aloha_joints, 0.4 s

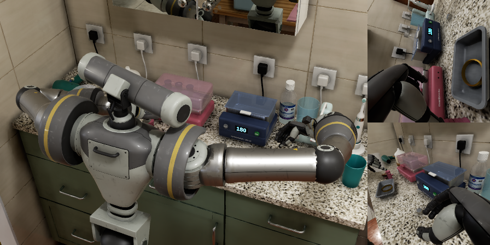R joints 118 75 -123 87 -28 62 150, 521 -331 151, -43 56 -70, 84 54 -8, 22, tips 13 22 104, 17 56 105, 3 57 105, -10 57 102, -23 58 92. L joints 75 61 -84 138 18 -59 29, 516 128 107, 50 20 -84, -57 81 -15, 58, tips 13 10 103, 13 -85 105, 6 -36 62, -9 -34 55, -18 -33 50. Torso joints 231. Camera -728 -602 1229, 70 35 -62, 41 -91 -4
[1.317, 1.063, -1.468, 2.412, 0.320, -1.038, 0.504, 0.72, 0.013, 0.010, 0.103, 0.013, -0.085, 0.105, 0.006, -0.036, 0.062, -0.009, -0.034, 0.055, -0.018, -0.033, 0.050, 2.061, 1.316, -2.148, 1.519, -0.496, 1.088, 2.623, 0.28, 0.013, 0.022, 0.104, 0.017, 0.056, 0.105, 0.003, 0.057, 0.105, -0.010, 0.057, 0.102, -0.023, 0.058, 0.092, 0.231]

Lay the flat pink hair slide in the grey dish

[1.334, 1.055, -1.419, 2.409, 0.369, -1.229, 0.728, 0.73, 0.013, 0.010, 0.104, 0.013, -0.089, 0.104, 0.006, -0.036, 0.062, -0.009, -0.034, 0.055, -0.018, -0.032, 0.050, 2.063, 1.317, -2.148, 1.521, -0.497, 1.088, 2.625, 0.27, 0.013, 0.022, 0.104, 0.017, 0.056, 0.105, 0.003, 0.057, 0.105, -0.010, 0.057, 0.102, -0.023, 0.058, 0.092, 0.230]
